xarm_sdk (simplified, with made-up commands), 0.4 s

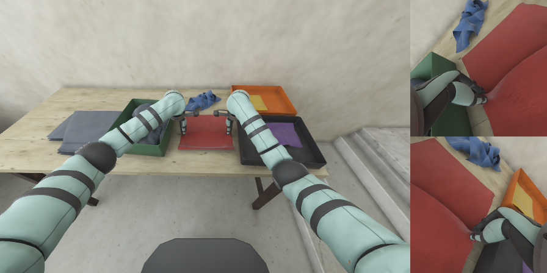R 613 -114 831, -33 5 -94, 93 -16 -34, 0, tips 13 34 105, 17 44 106, 4 39 105. L 613 104 830, -33 -6 -94, -93 -15 34, 0, tips 14 -36 105, 20 -42 105, 4 -42 106. Base. Head 0 40. Camera 165 0 1328, 64 0 -76, 0 -100 0
right.set_servo_cartesian([613.0, -114.3, 831.3, -160.4, 0.3, 80.3])
right.set_gripper_position(0)
right.move_thumb(13.4, 34.0, 105.3)
right.move_index(17.4, 43.9, 106.0)
right.move_middle(4.1, 38.5, 105.4)
left.set_servo_cartesian([613.1, 103.7, 829.7, 160.3, -0.3, -80.7])
left.set_gripper_position(0)
left.move_thumb(13.9, -35.7, 105.1)
left.move_index(19.7, -42.1, 105.4)
left.move_middle(3.5, -42.5, 105.7)
base.move(0.0, 0.0, 0.0)
head.move(0.0, 40.0)

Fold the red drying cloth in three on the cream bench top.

right.set_servo_cartesian([618.5, -114.4, 826.8, -158.3, 0.4, 77.8])
right.move_thumb(14.1, 48.9, 99.9)
right.move_index(16.6, 33.1, 101.7)
right.move_middle(3.7, 35.3, 103.3)
left.set_servo_cartesian([619.0, 103.1, 824.5, 158.3, 0.1, -78.2])
left.move_thumb(13.9, -48.5, 100.4)
left.move_index(17.2, -33.1, 101.5)
left.move_middle(3.3, -37.9, 103.4)
base.move(-0.2, 0.0, 0.0)
